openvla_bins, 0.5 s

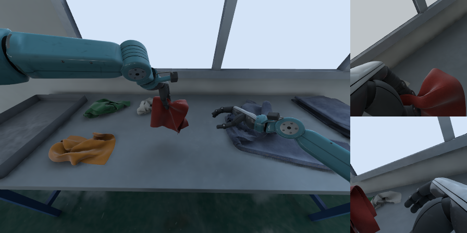R 181 14 497, -91 30 28, 0 -69 72, 57, tips 15 11 125, 21 83 126, 4 83 125. L -31 -49 472, 20 76 62, -9 64 -76, 1, tips 14 -34 124, 22 -48 125, 5 -52 125. Base. Head 0 40. Camera 468, 0 -77 -64

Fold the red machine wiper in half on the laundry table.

83 95 110 189 115 138 191 128 122 128 128 134 128 128 134 128 128 128 128 128 128 128 0 128 128 128 128 128 128 128 128 128 128 128 128 128 128
